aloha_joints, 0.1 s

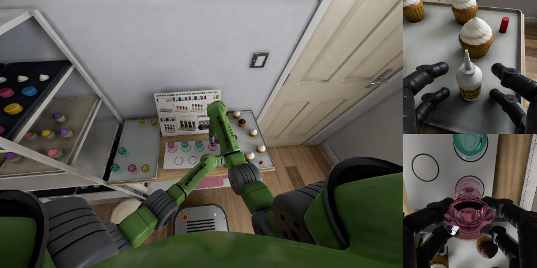R joints -11 -5 57 54 47 -132 59, 518 -124 123, 0 -3 -100, 100 -1 0, 30, tips 18 -25 145, 18 21 146, -18 18 146, -18 -20 146. L joints -44 -13 52 33 61 -36 30, 411 -264 34, 23 -79 -57, -97 -24 -7, 51, tips 19 33 147, 18 -34 147, -18 -34 147, -18 34 146. Torso joints 770. Base. Camera 103 -7 824, 54 -5 -84, -9 -100 0
[-0.771, -0.222, 0.911, 0.570, 1.060, -0.626, 0.517, 0.41, 0.019, 0.033, 0.147, 0.018, -0.034, 0.147, -0.018, -0.034, 0.147, -0.018, 0.034, 0.146, -0.184, -0.090, 0.986, 0.935, 0.820, -2.312, 1.031, 0.24, 0.018, -0.025, 0.145, 0.018, 0.021, 0.146, -0.018, 0.018, 0.146, -0.018, -0.020, 0.146, 0.770, 0.000, 0.000, 0.000]

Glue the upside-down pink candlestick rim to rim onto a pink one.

[-0.771, -0.222, 0.911, 0.570, 1.060, -0.626, 0.517, 0.41, 0.019, 0.034, 0.146, 0.018, -0.034, 0.146, -0.018, -0.034, 0.146, -0.018, 0.034, 0.146, -0.184, -0.090, 0.986, 0.935, 0.821, -2.312, 1.030, 0.27, 0.019, -0.028, 0.146, 0.018, 0.024, 0.146, -0.018, 0.021, 0.146, -0.018, -0.023, 0.146, 0.770, 0.000, 0.000, 0.000]
